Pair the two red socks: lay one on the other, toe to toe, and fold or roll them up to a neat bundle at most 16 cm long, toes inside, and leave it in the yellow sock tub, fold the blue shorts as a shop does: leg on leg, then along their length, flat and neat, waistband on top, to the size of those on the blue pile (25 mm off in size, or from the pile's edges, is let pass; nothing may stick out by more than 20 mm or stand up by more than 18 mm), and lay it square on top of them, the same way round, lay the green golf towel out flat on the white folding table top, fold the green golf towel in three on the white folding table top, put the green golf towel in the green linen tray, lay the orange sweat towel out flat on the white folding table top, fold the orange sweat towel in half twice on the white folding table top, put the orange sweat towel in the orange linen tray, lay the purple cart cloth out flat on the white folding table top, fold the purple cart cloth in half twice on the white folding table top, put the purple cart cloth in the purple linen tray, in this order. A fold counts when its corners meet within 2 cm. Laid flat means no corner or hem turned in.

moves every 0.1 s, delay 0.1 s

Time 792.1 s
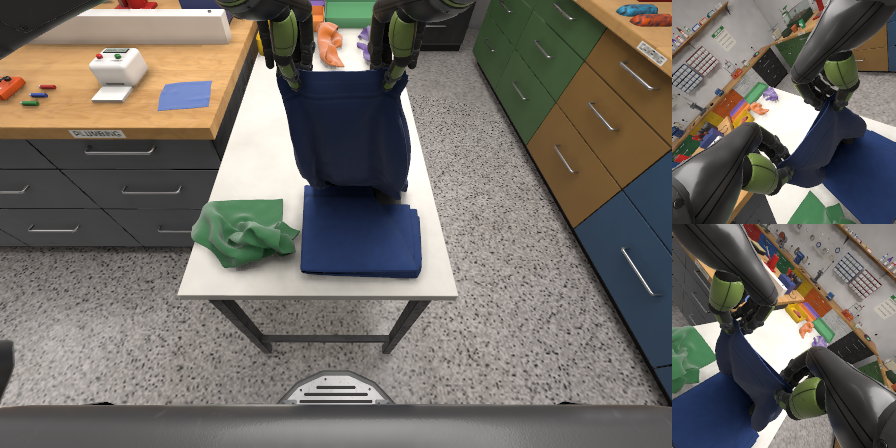C555 R520551351498600507464493593000t516542622i521559625m504556625r487553622l472555609e600507291 L488551350502600507465507406000t516458623i521442625m504444625r488448622l472446609e408526302 E500555

hold
hold
hold
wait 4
R499498496 L500499496
R499499493 L500500494500501500500
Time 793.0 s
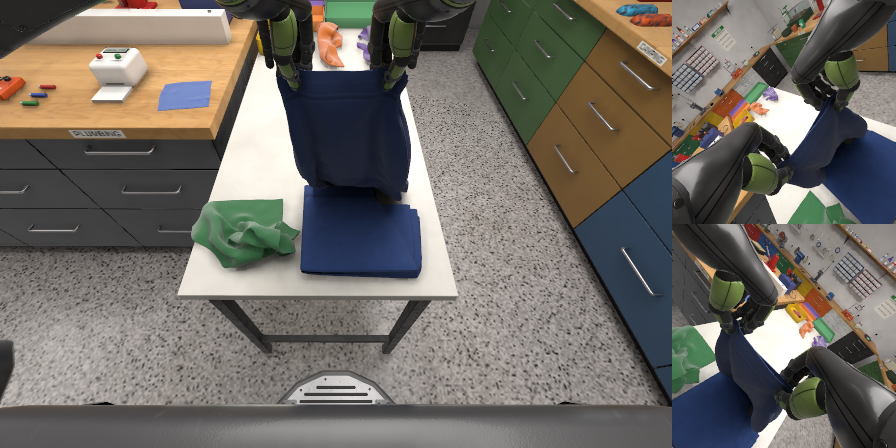C555 R520551351498600506463493593000t516542622i521559625m504556625r487553622l472555609e600507291 L488551350502600507465507406000t516458623i521442625m504444625r488448622l472446609e408526302 E500555

R500499491499499500500 L499500492499501500500
R500500490 L500501489499501500500
R500500488499499499500 L500502488499501500500
R499500487 L500502488499501500500
R499500487499499500500 L500502487499502500500
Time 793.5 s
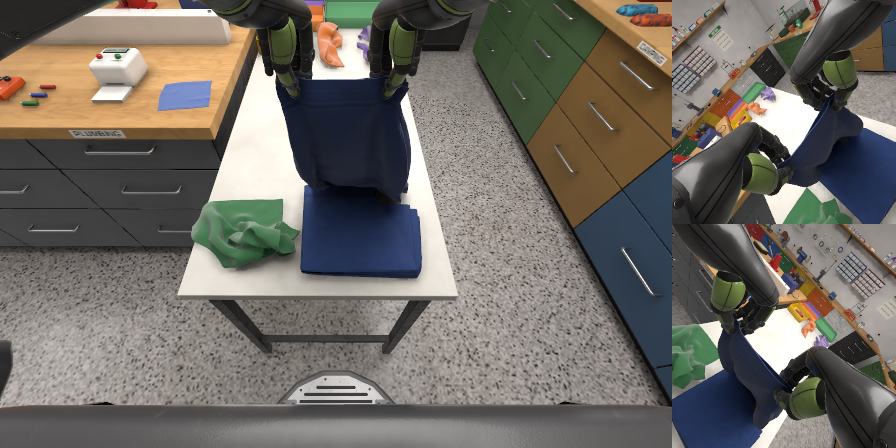C555 R520552347498600505462495592000t516542622i521559625m504556625r487553622l472555609e601507290 L488552346502600505464506407000t516458623i521442625m504444625r488448622l472446609e407526302 E500555

R499501487499499500500 L500502487499502500500
R500501488499499500500e501497496 L500502488499501500500
R500500488499499499500 L500502488499501501500
R499500487499499499500 L499502487499501501500e497497497
R499501487499499500500 L499502487499501500500
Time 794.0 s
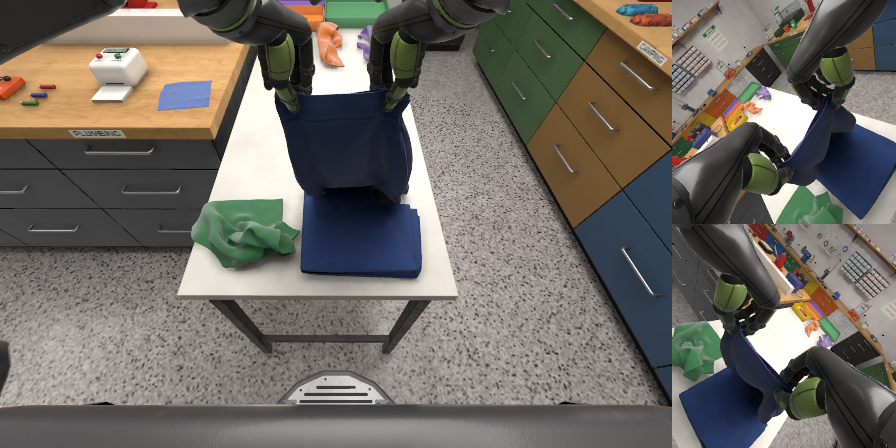C555 R520553340499600503460497592000t516542622i521559625m504556625r487553622l472555609e602506288 L488554340501600503461504408000t516458623i521442625m504444625r488448622l472446609e405526300 E500555

R499501487499499500500 L499501487499501500500
R499501487499499499500 L499501488498501501500
R500501488499499499500 L500501488498502501500
R500502488499498500500 L500502488
R500501489499498500500 L500502489
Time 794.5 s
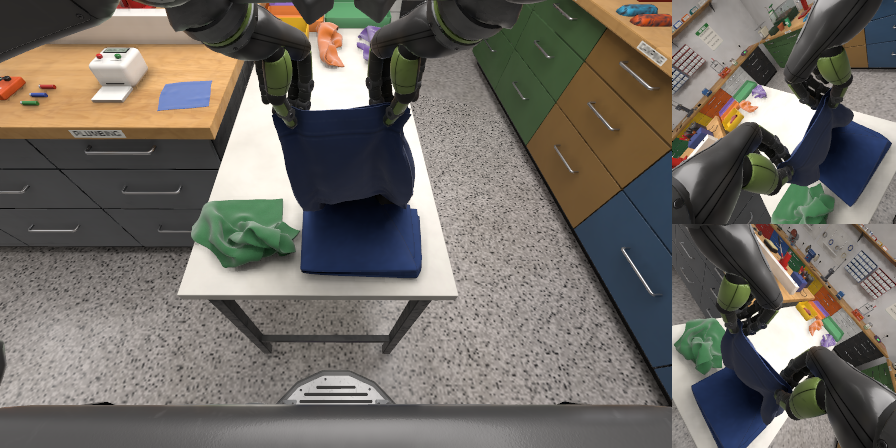C555 R520554334500600502459499591000t516542622i521559625m504556625r487553622l472555609e603506287 L488555334501600501459501409000t516458623i521442625m504444625r488448622l472446609e404526300 E500555

R499501490 L500501490499501500500
R499500492499500500500 L500500492
R500500495499500500500 L499500494
R500499497
hold
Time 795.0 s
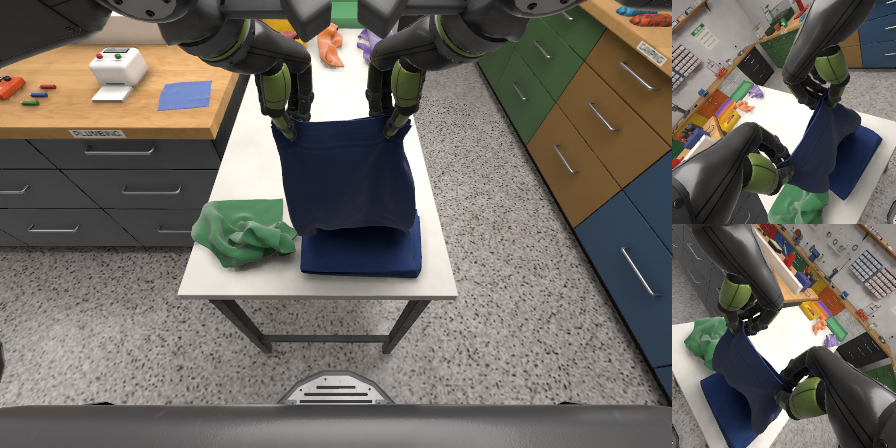C555 R519555330500600500457500590000t516542622i521559625m504556625r487553622l472555609e604506286 L488556330501600500458500409000t516458623i521442625m504444625r488448622l472446609e403526299 E500555

hold
hold
hold
hold
hold
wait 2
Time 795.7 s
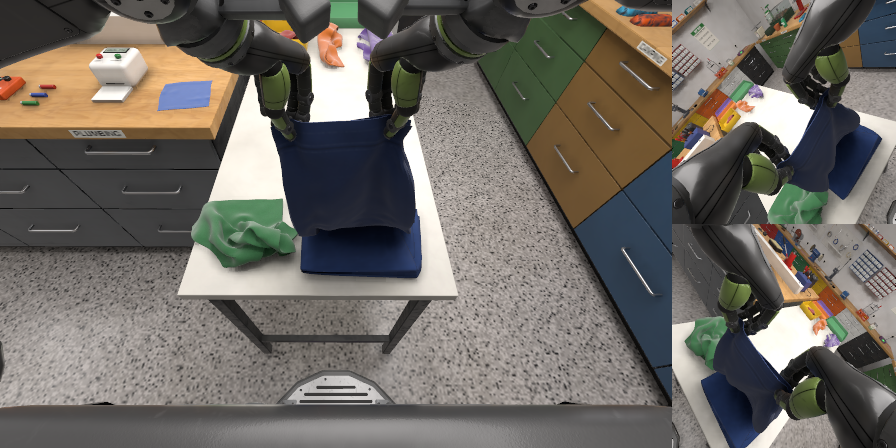C555 R519555330500600500457500590000t516542622i521559625m504556625r487553622l472555609e604506286 L488556330501600500458500409000t516458623i521442625m504444625r488448622l472446609e403526299 E500555

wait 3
R500498500 L500497500
R500496503 L500496503
R500494505501500500500 L500494505501499500500
R500493506501501500500 L500493506
R501492507 L500492507501499500500
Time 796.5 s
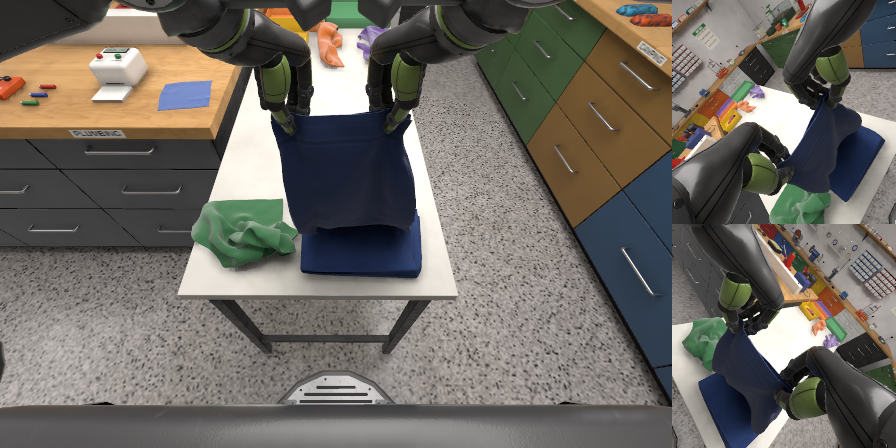C555 R519554332500600501457500590000t516542622i521559625m504556625r487553622l472555609e604506286 L488555332501600500459501409000t516458623i521442625m504444625r488448622l472446609e403526299 E500555

R501492507501501501500 L500492508
R500492508 L500491508501499500500
R500491508501501500500 L500491508
R500491508501501500500 L500492508501499499500
R500491508 L500492508
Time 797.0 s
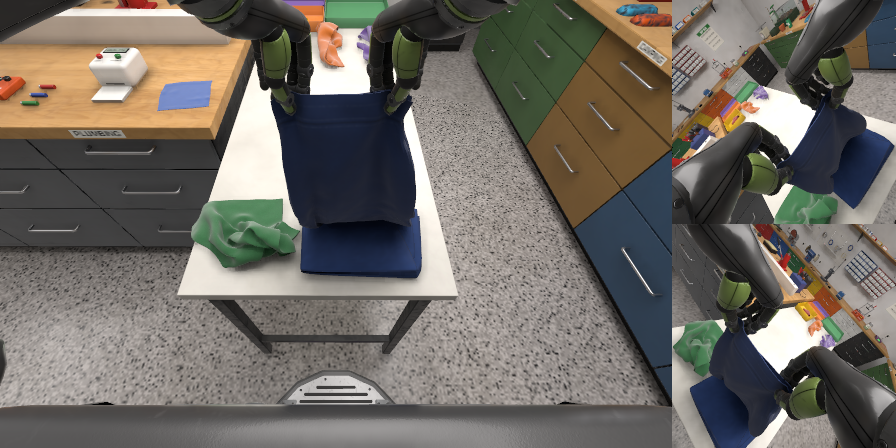C555 R520550337500600502459498591000t516542622i521559625m504556625r487553622l472555609e603505287 L488551337501600501460502408000t516458623i521442625m504444625r488448622l472446609e405525300 E500555

R500491508501501501500 L500492508501499500500
R500491508502501501500e496496500 L500491507502499500500
R500492508 L500491507
R500491508501501500500 L500491508501499500500
R500492507501501500500 L500492508501499500500
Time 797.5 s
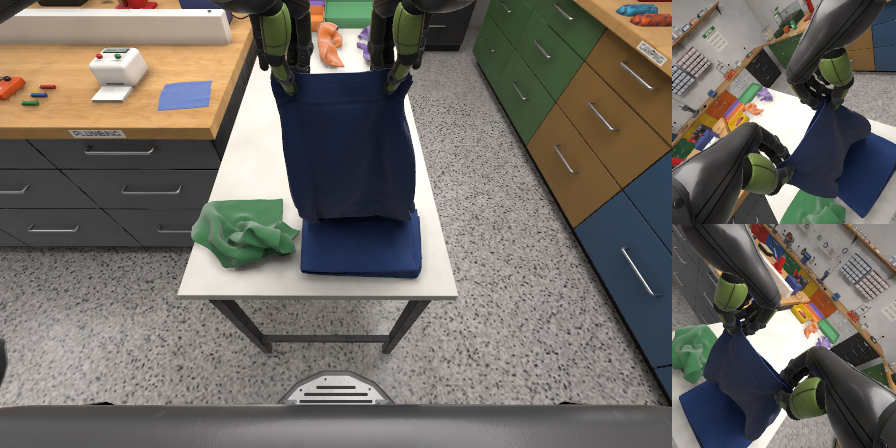C555 R520547342499600504460496592000t516542622i521559625m504556625r487553622l472555609e601504287 L488547342501600503461504408000t516458623i521442625m504444625r488448622l472446609e406523301 E500555

R500492508 L500492508
R500493507 L500493507501499499500
R500493505501501500500 L500493505
R500494503 L500495503
R500495501 L500496501501500500500
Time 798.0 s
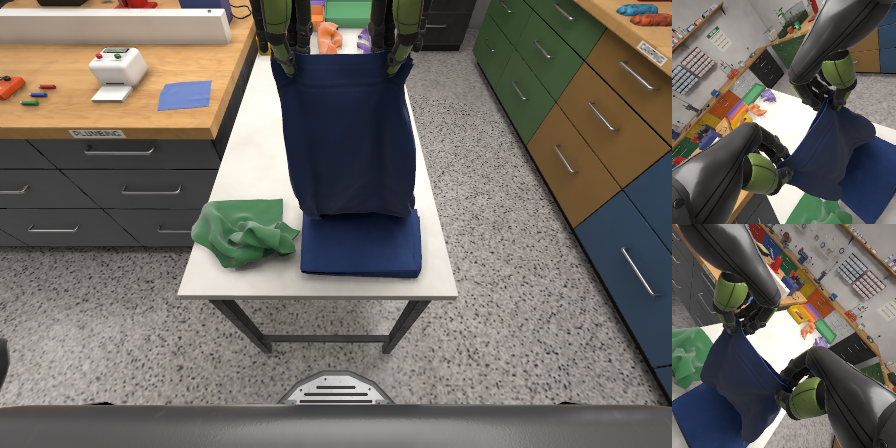C555 R520543346499600505462495592000t516542622i521558625m504556625r487553622l472555609e599504288 L488543346502600504463505407000t516458623i521442625m504444625r488448622l472446609e408522301 E500555

R500497500
hold
hold
hold
hold
hold
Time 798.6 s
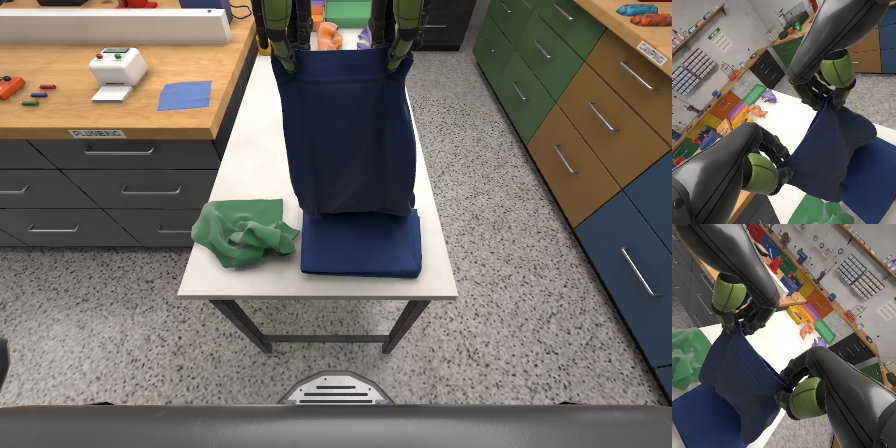C555 R520543347499600505462495592000t516542622i521558625m504556625r487553622l472555609e599504289 L488543347502600505463505407000t516458623i521442625m504444625r488448622l472446609e408522301 E500555

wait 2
L500498499
R500498500 L500497501500499500500
R500497502500501501500 L500496503
R501496505 L500496505
R502495507501501500500 L501495506501499500500
R502495507501501500500 L501493508501498500500
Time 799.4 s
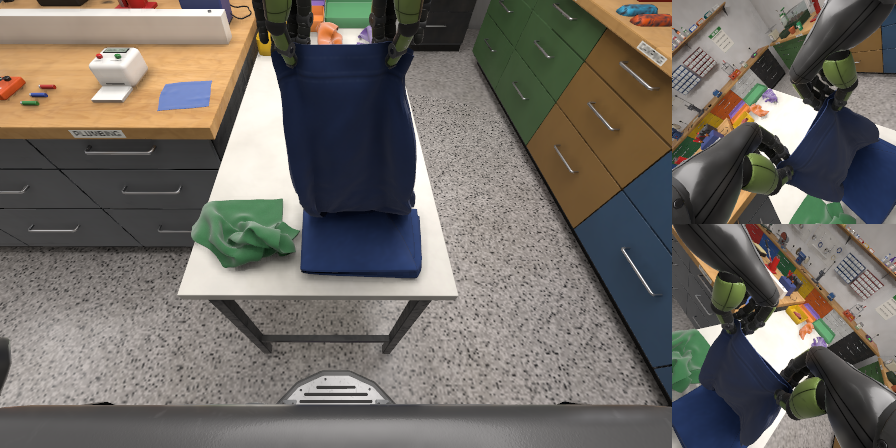C555 R520542349498600505463495593000t516542622i521559625m504556625r487553622l472555609e599504289 L488542349502600505464505407000t516458623i521442625m504444625r488448622l472446609e409522302 E500555

R502494508501502501500 L501493508501498500500e505495501
R501494509 L501493509501498499500e505495501
R501494509501502500500 L501493509
R501495508 L501493509501499500500
R501495508501501500500 L501492508501498500500
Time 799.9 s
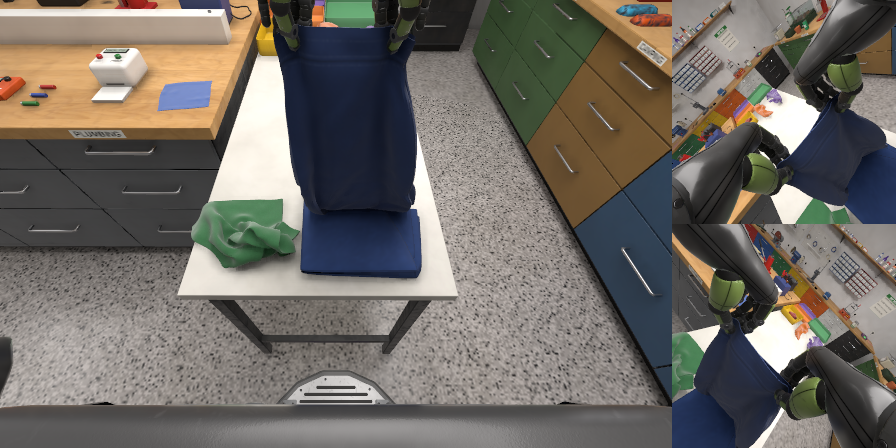C555 R521540355497600507466493594000t516542622i521558625m504556625r487553622l472555609e597504290 L489539355502600506467507406000t516458623i521442625m504444625r488448622l472446609e412520303 E500555

R502495509501501501500 L501492508
R502494509501502501500 L502493509501499499500
R502494508501502500500 L501493509502498499500
R501494508502502500500 L500493509
R501495509 L501493509501499500500
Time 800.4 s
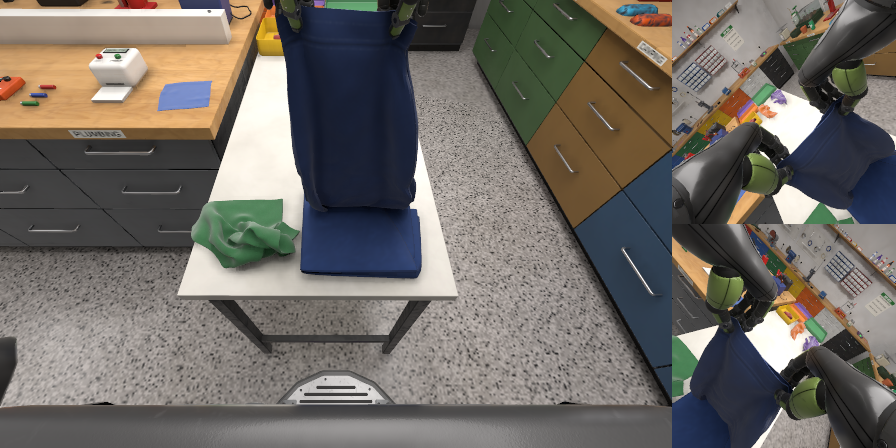C555 R522538360497600508468491594000t516542622i521559625m504556625r487553622l472555609e595504292 L490535360503600508470509405000t516458623i521442625m504444625r488448622l472446609e415519304 E500555

R502495509501501500500 L501492509501498500500
R502494509501501500500e494498502 L501492509
R502494509501502500500 L501493508501499500500
R502494509501502500500 L501493508501498499500
R501496508501501500500 L501493509502498499500
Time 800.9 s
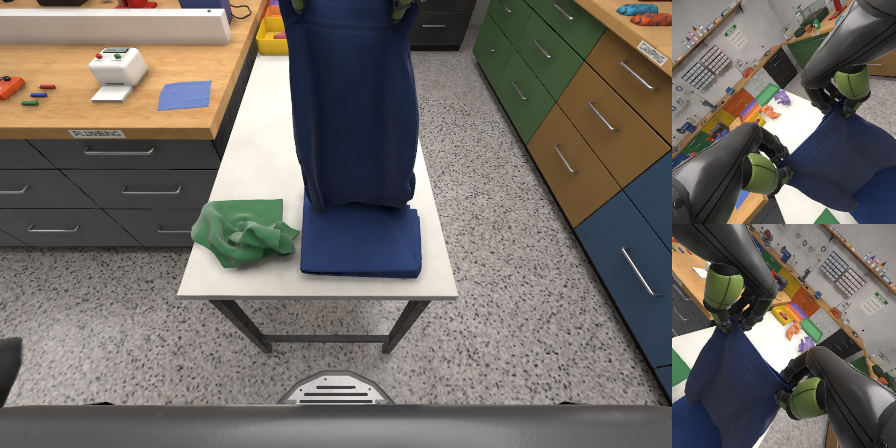C555 R522535366497599510471490595000t516542622i521559625m504556625r487553622l472555609e593503293 L490532366503600509472510404000t516458623i521442625m504444625r488448622l472446609e419517305 E500555

R501495509501501500500 L501493509
R502495509501502501500 L501493509501499500500
R502496507 L501494507
R502497506501501500500 L501495506501499500500
R501497504 L500495504
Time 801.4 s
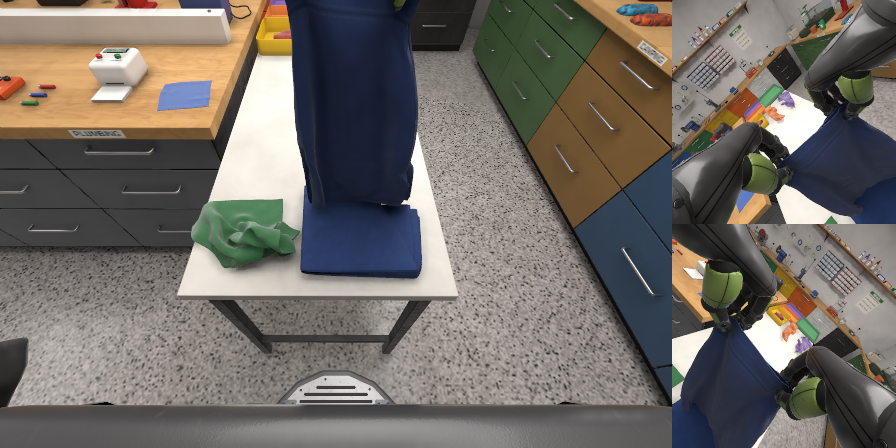C555 R523533371496599511473488596000t516542622i521559625m504556625r487553622l472555609e591504294 L491529371503599511474511404000t516458623i521442625m504444625r488448622l472446609e424516306 E500555

R500497502 L500496502
R500498500501500500500
L499498499
hold
hold
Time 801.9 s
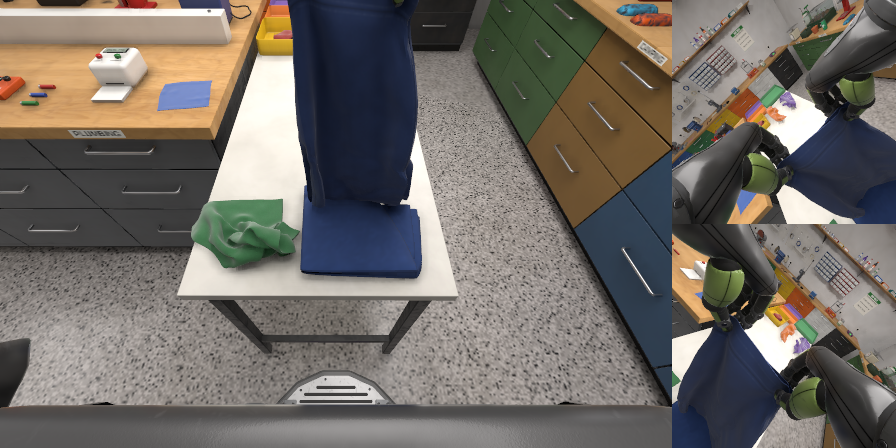C555 R524533373496599512473487596000t516542622i521559625m504556625r487553622l472555609e590504295 L492529373503599511475512404000t516458623i521442625m504444625r488448622l472446609e425516306 E500555

hold
hold
hold
hold
hold
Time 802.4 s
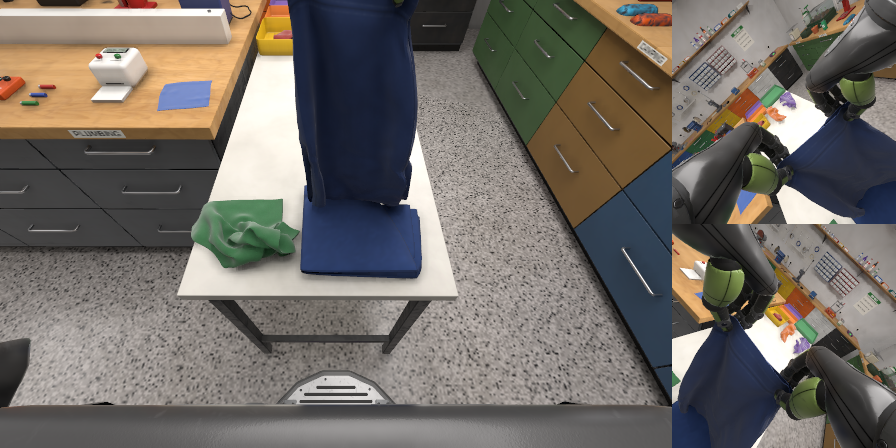C555 R524533373496599512473487596000t516542622i521559625m504556625r487553622l472555609e590504295 L492529373503599512475512404000t516458623i521442625m504444625r488448622l472446609e425516306 E500555

hold
hold
hold
hold
hold
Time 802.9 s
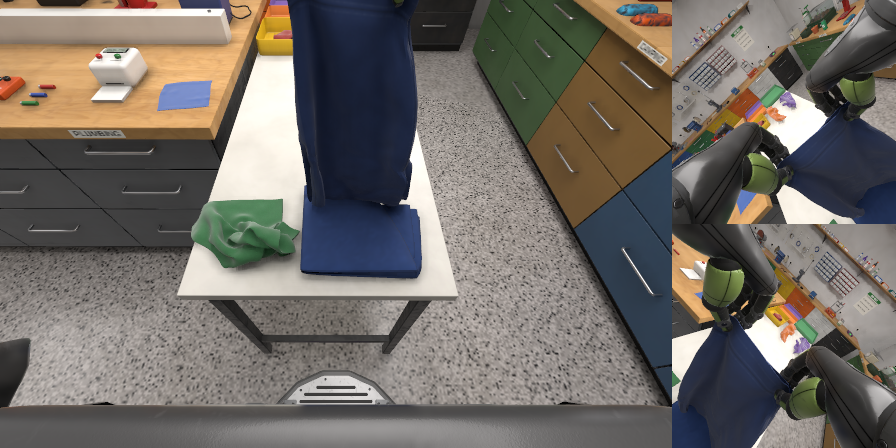C555 R524533373496599512473487596000t516542622i521559625m504556625r487553622l472555609e590504295 L492529373503599512475512404000t516458623i521442625m504444625r488448622l472446609e425516306 E500555

hold
R500497501 L499497501501499499500
R500495504501501500500 L499496503502499499500
R500492507502501500500 L499495506503499499500
R500491509503501501500 L499494508503499499500
R500491510504501501500 L499494510503499499500
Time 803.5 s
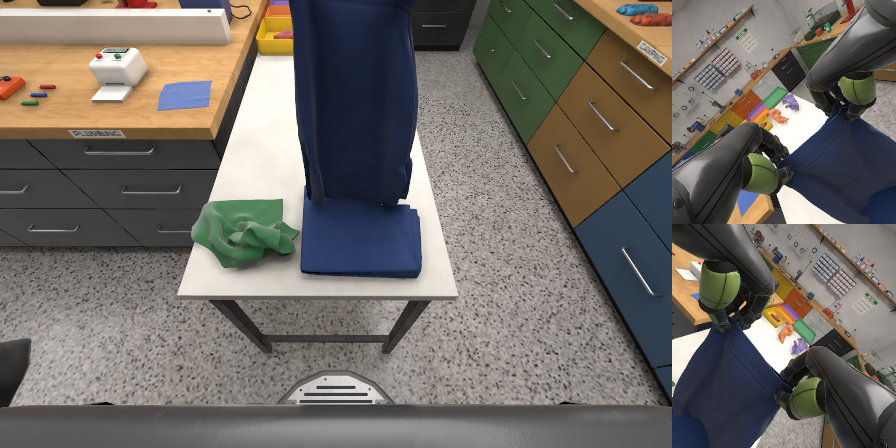C555 R524531376496599514474486596000t516542622i521559625m504556625r487553622l472555609e589504296 L492527376504599515476515404000t516458623i521442625m504444625r488448622l472446609e425516306 E500555

R500491511504501501500 L499494512504499499500
R499492513504500501500 L498495512505499499500
R499495513504500501500e492500504 L498497512505499499500e503500501
R499497513505501501500 L498498513505499499500
R500496513506501501500 L498498513505500499500
